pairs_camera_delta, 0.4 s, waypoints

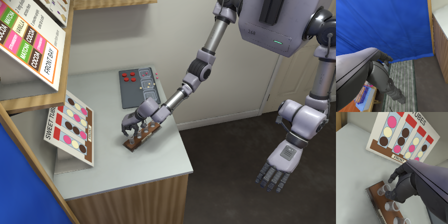R -195 114 1248, 0 72 69, -99 -11 11, 12, tips 15 27 124, 22 65 126, 5 43 74, -11 40 66, -27 38 59. L 354 210 828, 0 72 70, 72 -48 50, 96, tips 15 12 123, 26 -105 124, 5 -106 125, -16 -106 122, -40 -102 103. Base. Camera 1040, 0 -72 -70

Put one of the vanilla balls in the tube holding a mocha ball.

R: position x=+18 y=-103 z=+102 rotation rx=-0.1 ry=+10.8 rz=+10.1 thumb thumb_x=+0 thumb_y=+0 thumb_z=+0 index index_x=-1 index_y=+0 index_z=+0 middle middle_x=+0 middle_y=+0 middle_z=+0 ring ring_x=+0 ring_y=+0 ring_z=-1 little little_x=+0 little_y=+0 little_z=+0 | L: position x=+0 y=+0 z=+0 | base forward=+0 left=+0 turn_left=+0.0
